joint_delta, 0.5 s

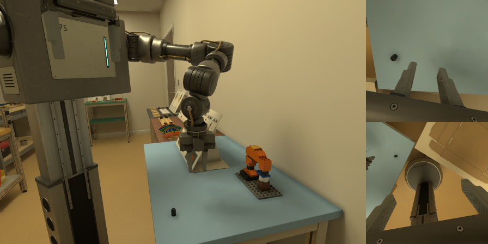R joints 141 21 -109 131 -58 36 -157, 364 -133 487, 0 0 -100, 0 -100 0, 110. L joints 83 20 -110 106 -71 -13 -57, 446 145 138, 0 1 -100, 79 61 0, 36. Torso joints 927. Camera 739 -378 439, -53 81 -23, 84 54 -3

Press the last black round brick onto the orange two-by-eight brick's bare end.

R501498501499500501501500 L440374481451513454556500
